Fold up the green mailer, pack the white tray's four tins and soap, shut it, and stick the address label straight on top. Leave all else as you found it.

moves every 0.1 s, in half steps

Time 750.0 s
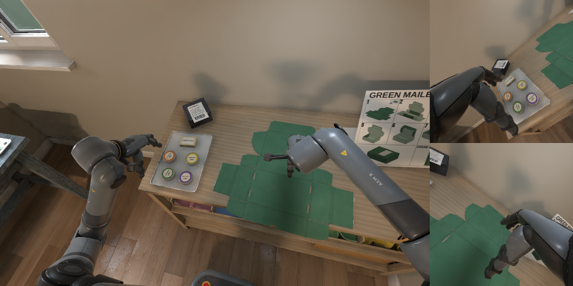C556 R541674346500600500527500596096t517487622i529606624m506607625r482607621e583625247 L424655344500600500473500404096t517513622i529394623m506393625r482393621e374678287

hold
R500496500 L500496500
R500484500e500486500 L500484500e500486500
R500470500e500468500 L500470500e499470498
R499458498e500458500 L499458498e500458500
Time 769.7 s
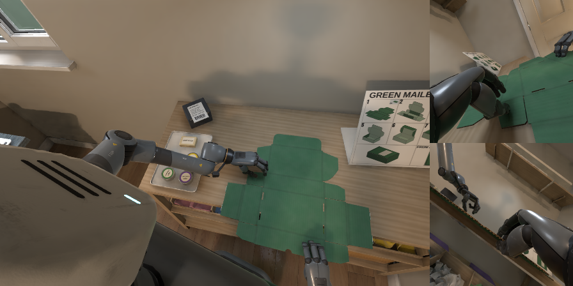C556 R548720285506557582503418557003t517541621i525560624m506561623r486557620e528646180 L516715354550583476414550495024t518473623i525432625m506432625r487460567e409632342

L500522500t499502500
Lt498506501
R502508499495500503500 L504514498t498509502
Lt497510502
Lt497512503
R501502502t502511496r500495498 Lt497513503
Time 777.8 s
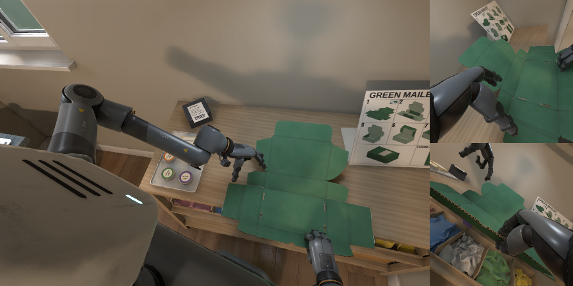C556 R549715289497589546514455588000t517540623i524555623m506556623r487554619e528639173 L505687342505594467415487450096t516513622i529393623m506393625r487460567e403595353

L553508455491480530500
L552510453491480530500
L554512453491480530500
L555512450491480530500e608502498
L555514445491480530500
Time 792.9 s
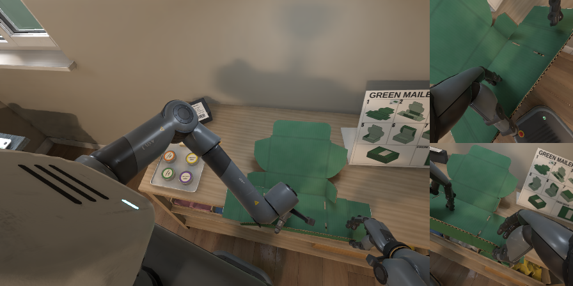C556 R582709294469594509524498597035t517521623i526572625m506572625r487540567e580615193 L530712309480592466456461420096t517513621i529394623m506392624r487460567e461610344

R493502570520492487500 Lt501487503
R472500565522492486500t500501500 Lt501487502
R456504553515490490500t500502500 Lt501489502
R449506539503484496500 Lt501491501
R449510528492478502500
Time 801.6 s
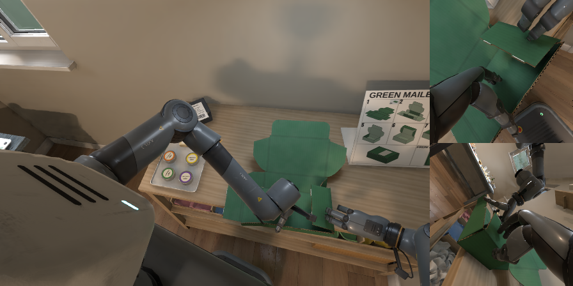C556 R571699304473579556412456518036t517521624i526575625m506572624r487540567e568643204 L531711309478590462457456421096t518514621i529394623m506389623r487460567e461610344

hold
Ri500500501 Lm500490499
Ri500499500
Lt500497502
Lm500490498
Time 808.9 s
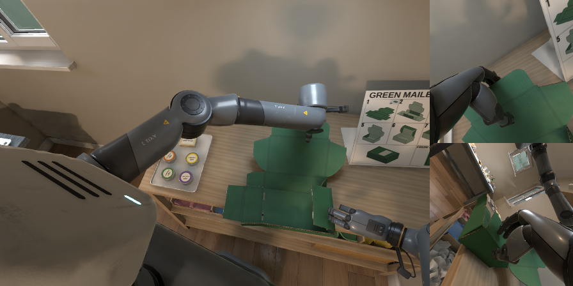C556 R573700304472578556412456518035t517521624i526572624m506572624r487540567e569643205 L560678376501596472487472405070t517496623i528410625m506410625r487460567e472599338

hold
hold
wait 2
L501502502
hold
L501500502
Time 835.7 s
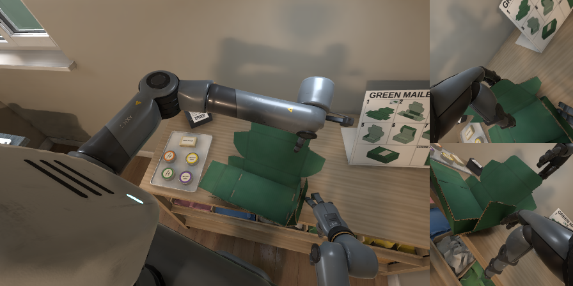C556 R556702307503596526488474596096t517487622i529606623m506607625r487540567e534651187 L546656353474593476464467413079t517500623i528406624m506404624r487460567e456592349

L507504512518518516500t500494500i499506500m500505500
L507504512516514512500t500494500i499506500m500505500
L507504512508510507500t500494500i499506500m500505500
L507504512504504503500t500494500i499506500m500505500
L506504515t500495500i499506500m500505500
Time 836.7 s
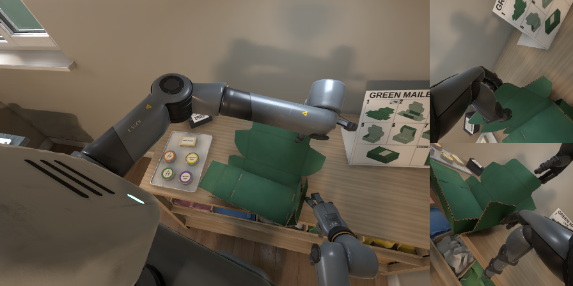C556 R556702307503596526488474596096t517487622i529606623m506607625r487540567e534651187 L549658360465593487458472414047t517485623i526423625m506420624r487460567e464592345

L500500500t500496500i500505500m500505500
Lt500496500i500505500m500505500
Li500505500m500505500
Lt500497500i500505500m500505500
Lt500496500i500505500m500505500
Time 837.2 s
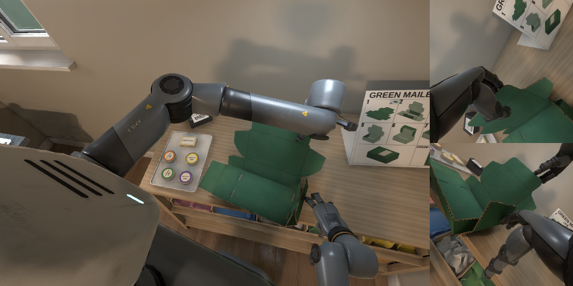C556 R556702307503596526488474596096t517487622i529606623m506607625r487540567e534651187 L549658360465593487458472414034t517480623i526430625m506428624r487460567e464592345

Lt500496500i500505500m500505500
Lt500496500i500505500m500505500
Ri500499500 Lt500496500i500505500m500505500
Ri500498500 Lt500496500i500505500m500505500
Ri500497501 Lt500496500i499505500m500505500
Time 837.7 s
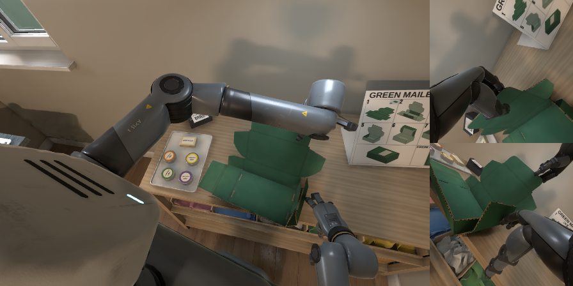C556 R556702307503596526488474596096t517487622i529604623m506607625r487540567e534651187 L549658360465593487458472414021t517474623i525437625m506436624r487460567e464592345

Ri500497501 Lt500496500i499506500m500505500
Ri500497501 Lt500496500i499506500m500505500
Lt500496500i499506500m500505500
Ri500501500 Lt500495500i499507499m500505500
Ri500500501 Lt500495500m500505500
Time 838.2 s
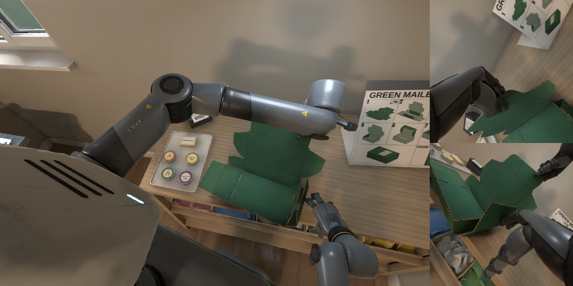C556 R556702307503596526488474596096t517487622i529602624m506607625r487540567e534651187 L549658360465593487458472414006t517467624i524446625m506444625r487460567e464592345

Lt500495500m500505500
Ri500500499 Lt500495500i500502500m500504500
Ri500501499 L499500498t500499500i500499500m500501500
Ri500504499 L496502497t501488496i499507498m500505497r500500499
Ri500503500 L495504496t503473488i499514493m500512492r500500497
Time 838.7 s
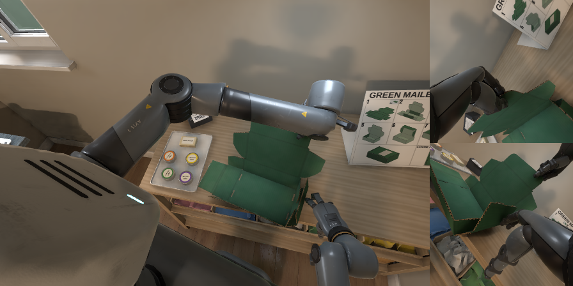C556 R556702307503596526488474596096t517487622i529604624m506607625r487540567e534651187 L548658360465593487458472414000t517463623i524448625m506448624r487460566e464592345

Ri500504499 L497504495502500499500t506462479i498521489m500518488
Ri500503499 L493500488505500497500r500500497
Ri500503499 L488496477509500495500i498521489m500518489r500500497
Ri500503499 L485494467512500493500r500500497e483486511
L482494462515500494500r500500497
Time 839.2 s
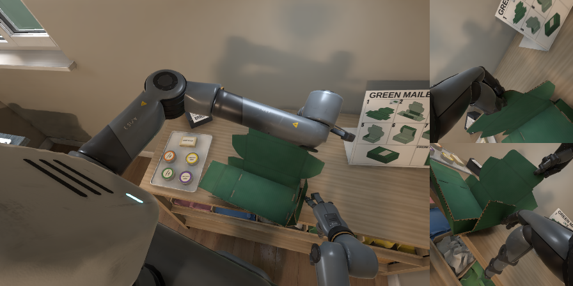C556 R556702307503596526488474596096t517487622i529607623m506607625r487540567e534651187 L546657355469595495457481412000t516461623i524448624m506448624r487460561e461590347

L486498471509500495500
Lr500499497
Ri500499500 L499504498
hold
L499504498501500502500r500499499
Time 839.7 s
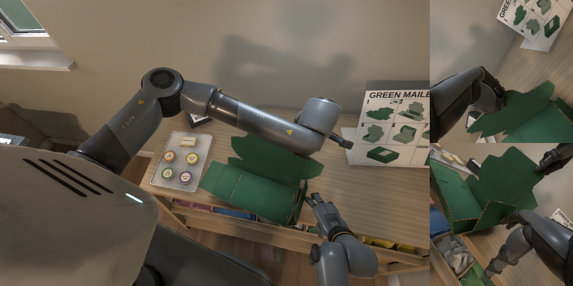C556 R556702307503596526488474596096t517487622i529606623m506607625r487540567e534651187 L545656353471596498457484411000t516461623i524448624m506448624r487459558e459589348

L495502487504500500500
L489500476509500495500
L486500469511500494500
L485500467511498494500
L486502471511498494500
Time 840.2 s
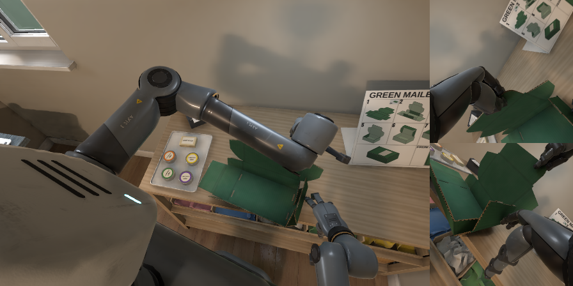C556 R556702307503596526488474596096t517487622i529606623m506607625r487540567e534651187 L542656346475597507456495410000t516461623i524448624m506448624r487458557e458589349

L487504475512500496500
L491504484
hold
L501504497
hold
Rt500502501i499495502m500499500
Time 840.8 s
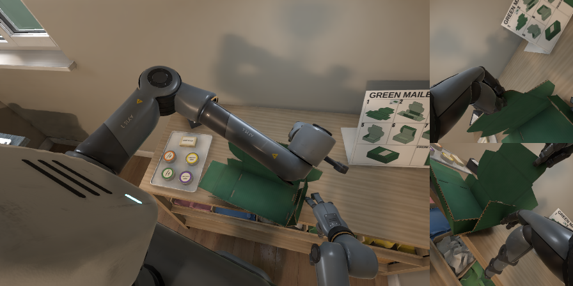C556 R556702307503596526488474596096t517487622i529606623m506607625r487540567e534651187 L541655344476597511456499410000t516461623i524448624m506448624r487458557e457588349

R493500495506506499500t500507502i499487502m500493500
R484498488516512500500t500511501i498484501m500488499
R480498484519516501500t500511501m500489500
R478498485519516501500t500511500i500497500m500489500
R478498485519516501500t500505500i500499500m500495500
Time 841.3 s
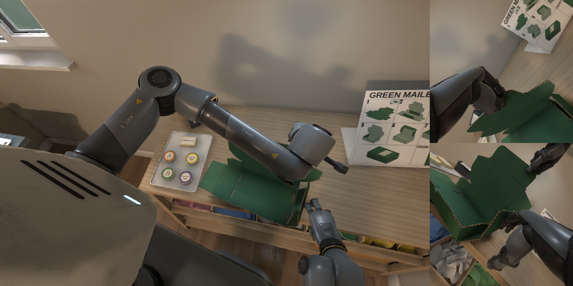C556 R551701304506592540500460592072t517502624i528590625m506591625r487540567e521649182 L541655344476597511456499410000t516461623i524448624m506448624r487458557e457588349

R480498484519518501500t500504500i500499500m500496500
R480500484519518501500t500505500i500496500
R481500485521516500500t500511500i500494500m500496499r500500497
R481498485521516500500t499500500i500501500m500499500r500501500
R478498485520516503500i500503500r500500501 Lt508464480i498522488m500517490r500499499
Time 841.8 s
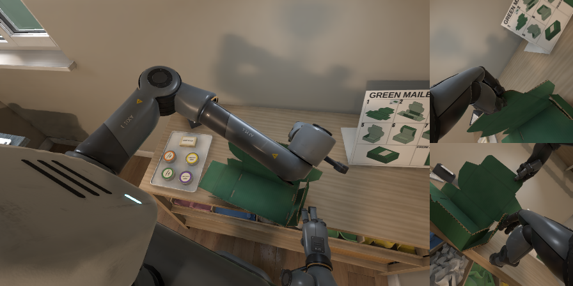C556 R546700300513583555516444581063t517508624i527587625m506588624r487541566e507644178 L541655344476597511456499410000t516461623i524448624m506448624r487458557e457588349

R475500491519510501500t500495500
R469502501517502498500i500502500
R467502506514500497500
R468502508510500497500
R467504511506500499500
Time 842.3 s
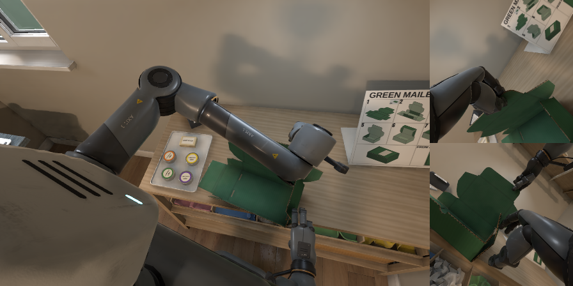C556 R538700301516574565517433572068t517505624i527590625m506589625r487540567e504641176 L541655344476596511456499410000t517461623i524449624m506448624r486457556e457588349

R466504514502502499500
R467506515498510501500
R468508517495518503500i500499500
R480506513496514500500
R492502507
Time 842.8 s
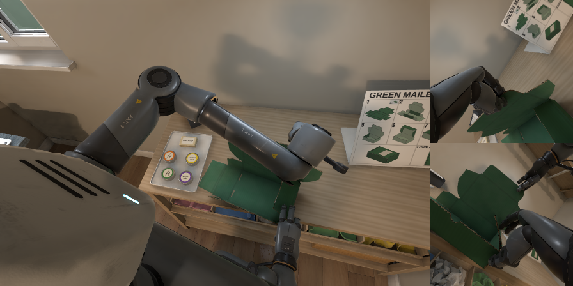C556 R531701304522575562525434571068t517505624i527589625m506589625r487540567e488641183 L540655344476597511456499410000t517461623i524449624m506448624r486457556e457588349

R501500502498500501500
hold
Ri500499500
hold
hold
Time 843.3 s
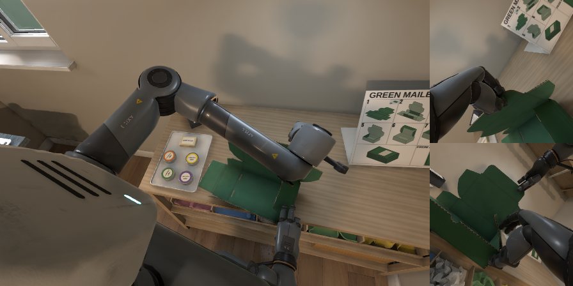C556 R531701304521576561525435572067t517505624i527589625m506589625r487540567e488640184 L540655344476597511456499410000t517461623i524449624m506448624r486457556e457588349

hold
R499500498
hold
hold
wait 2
Re511502494
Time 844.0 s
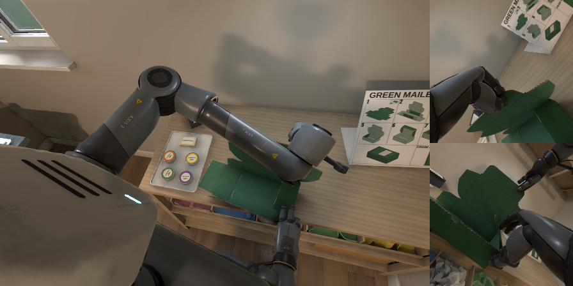C556 R531701304521576561525435572067t517505624i527589625m506589625r487540567e488640184 L541655344476597511456499410000t517461623i524449624m506448624r486457556e457588349

R503502501
Re516502491
hold
R500500500i500498500e511500492
Re514502492
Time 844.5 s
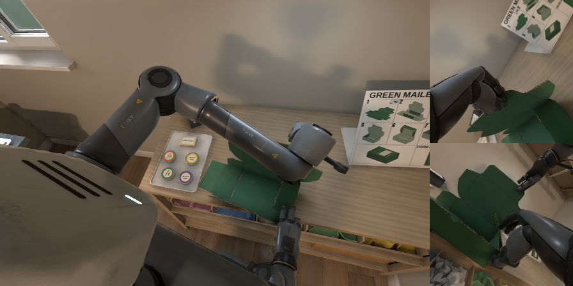C556 R531701304521576562525435572068t517505624i527589625m506589625r487540567e491641181 L541655344476597511456499410000t517461623i524449624m506448624r486457556e457588349

hold
Re511500494
hold
Re520502491
R502502499e535504485
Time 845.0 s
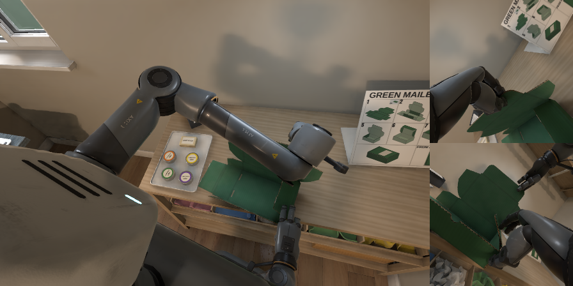C556 R531701304521576562525435572067t517505624i527589625m506589625r487540567e496641179 L540655344476597511456499410000t517461623i524449624m506448624r486457556e457588349

R503502501e556508481
R506504506498500501500e561510487 Le500494500
R508502514496500502500e555514497 Li498523488m500517491
R506500519495498503500e563516502
R504500520495498503500e579516503
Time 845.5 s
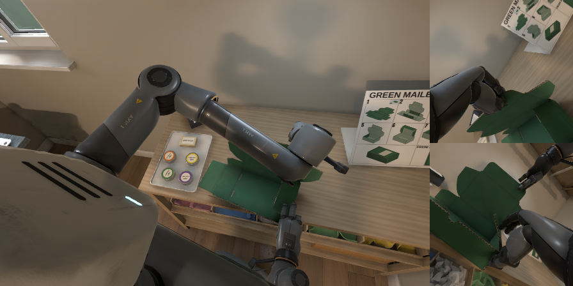C556 R532701306521577560525437573068t517504624i527588625m506589625r487540567e511644177 L541655344476597511456499410000t517462623i524449624m506449624r486457556e458588349

R507502521494498501500
R509502520
R506502515496500502500
hold
Ri500501500
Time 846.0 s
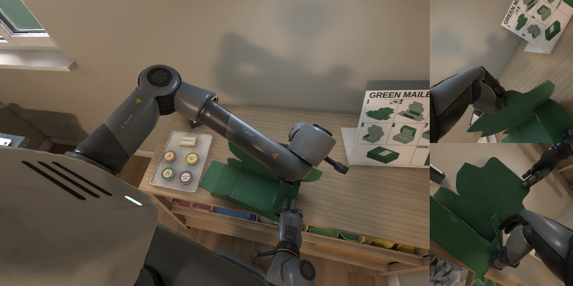C556 R533701310519580557526440576068t517504624i527588625m506589625r487540567e525647180 L541655344476596511456499410000t517462623i524449624m506449624r486457556e458588349

Rt500502500
hold
R503502501504492507500
R504502500509484516500t500502500
R506502499510482519500
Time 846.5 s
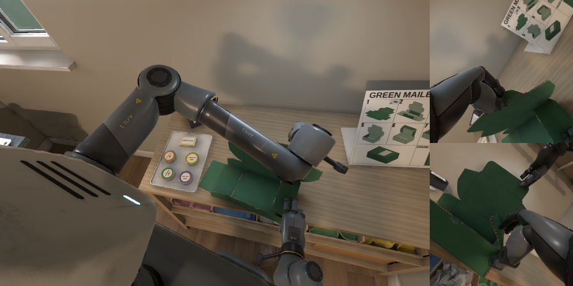C556 R533701310509579561525439575069t516504623i527589625m506589625r487540567e529646179 L541655344476597511456499410000t517462623i524449624m506449624r486457556e458588349

R504504500511482521500
R504504500510480522500t501502500
R504504500509480520500
R504504503509480520500
R504506503508478519500i500498501
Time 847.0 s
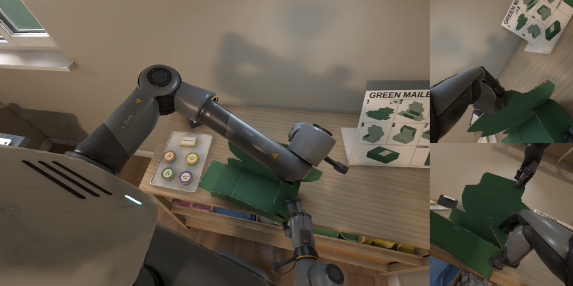C556 R533702310482572566523437575068t517505623i528590625m506589625r487540567e537644180 L541655344476596511456499410000t517462623i524449624m506449624r486457556e458588349

R502504504502478517500
R501504506495478512500
R499502512486482508500i500498500
R499498514477486503500
R497496515473490501500t500502501
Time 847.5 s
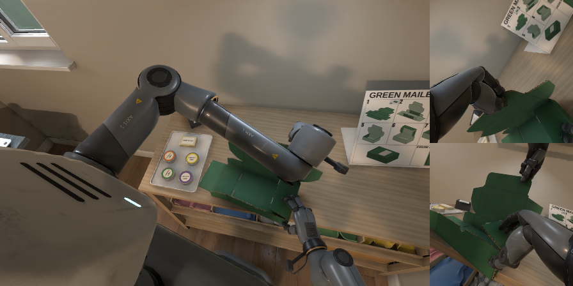C556 R532702311465577553514449585068t517503623i527588625m506589624r487540567e563637188 L541655344476596511456499410000t517462623i524449624m506449624r486457556e458588349

R499500514472494499500i500501500
R499502512474496494500
R500502509474500487500t500502500i500502499e579434596
R500502504483500489500t500507500i500499500m500497500r500500499e549454569
R504502503493500495500t500514500i500495500m500494500r500500497
